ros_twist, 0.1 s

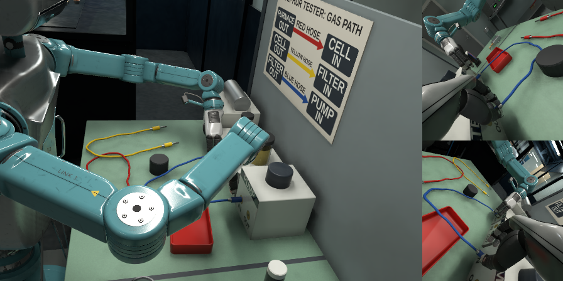R 592 -142 116, 16 -1 -99, 8 100 0, 30, tips 15 24 124, 21 69 125, 4 69 125. L 597 76 59, 9 -6 -99, 6 100 -6, 7, tips 18 -34 125, 23 -56 126, 4 -57 125. Base. Camera 325 -806 656, 25 82 -51, 97 -22 11

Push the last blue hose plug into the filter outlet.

right_twist: {linear: {x: 0.000, y: 0.000, z: 0.000}, angular: {x: 0.00, y: 0.00, z: 0.00}}
right_gripper: {position: 0.030}
right_thumb: {thumb_x: 0.000, thumb_y: 0.000, thumb_z: 0.000}
right_index: {index_x: 0.000, index_y: 0.000, index_z: 0.000}
right_middle: {middle_x: 0.000, middle_y: 0.000, middle_z: 0.000}
left_twist: {linear: {x: 0.006, y: 0.002, z: 0.003}, angular: {x: 0.00, y: 0.02, z: 0.05}}
left_gripper: {position: 0.000}
left_thumb: {thumb_x: 0.000, thumb_y: 0.000, thumb_z: 0.000}
left_index: {index_x: 0.000, index_y: 0.000, index_z: 0.000}
left_middle: {middle_x: 0.000, middle_y: 0.000, middle_z: 0.000}
cmd_vel: {linear: {x: 0.000, y: 0.000}, angular: {z: 0.00}}
